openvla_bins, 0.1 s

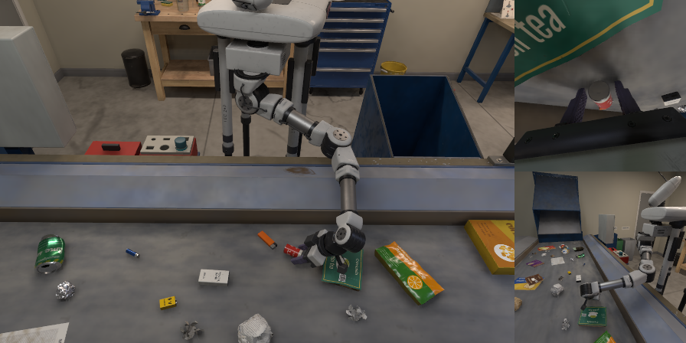R 138 274 1062, -55 39 74, -48 58 -66, 49. Base. Camera 1756, 1 -75 -67

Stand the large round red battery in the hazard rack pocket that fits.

128 128 128 128 128 128 22 128 128 128
